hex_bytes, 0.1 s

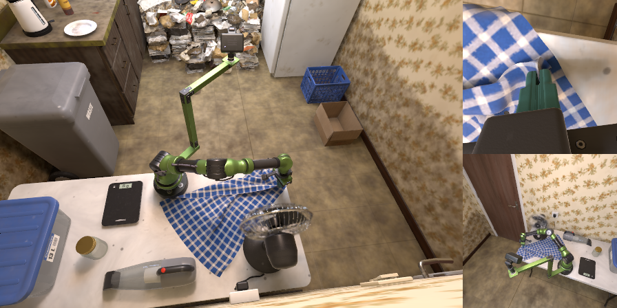R 278 1023 489, 14 99 0, 44 -6 -90, 2. Camera 1819, 2 84 55, 100 -3 0

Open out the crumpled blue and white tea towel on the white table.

81583988B800800800FFF
